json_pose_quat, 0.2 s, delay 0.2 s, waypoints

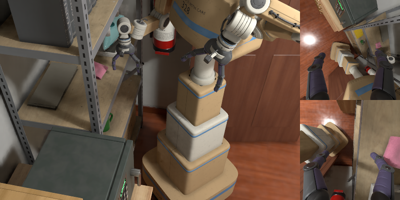R 309 -238 1006, 7 14 -99, 70 -71 -5, 110, tips 0 -63 146, 0 63 147. L 350 339 1411, 22 -34 -91, 29 -87 39, 126, tips 0 75 146, 0 -74 147. Camera 1008 1009 2200, -40 -59 -70, -83 55 1
{"right": {"position": [0.309, -0.238, 1.006], "rotation": [0.053, -0.922, -0.378, -0.060], "gripper": 0.110, "thumb": [0.000, -0.063, 0.146], "index": [0.000, 0.063, 0.147]}, "left": {"position": [0.350, 0.339, 1.411], "rotation": [0.190, 0.964, 0.165, 0.082], "gripper": 0.126, "thumb": [0.000, 0.075, 0.146], "index": [0.000, -0.074, 0.147]}}

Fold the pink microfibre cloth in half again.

{"right": {"position": [0.280, -0.219, 1.005], "rotation": [0.066, -0.923, -0.373, -0.063], "index": [0.000, 0.062, 0.147]}, "left": {"position": [0.350, 0.338, 1.411], "rotation": [0.183, 0.965, 0.166, 0.084]}}
